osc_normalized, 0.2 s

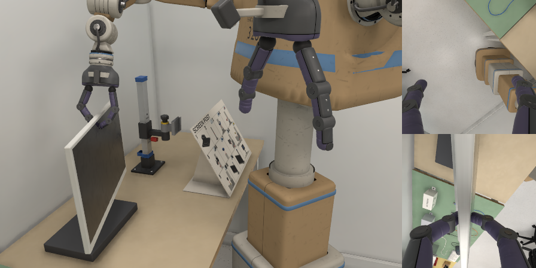R 483 -201 1165, 20 21 -96, -89 44 -9, 7, tips 0 -16 145, 0 7 145. L 352 348 1314, 0 0 -100, 0 -100 0, 126, tips 0 75 146, 0 -74 147. Base. Camera 612 659 1447, -41 -84 -36, -89 45 -3

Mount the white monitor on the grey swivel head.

[0.011, 0.011, -0.002, -0.003, 0.003, 0.000, 1.00, 0.000, 0.000, 0.000, 0.000, 0.000, 0.000, 0.012, 0.013, -0.006, -0.001, 0.003, 0.000, -1.00, 0.000, 0.000, 0.000, 0.000, 0.000, 0.000, -0.084, -0.010, -0.071]
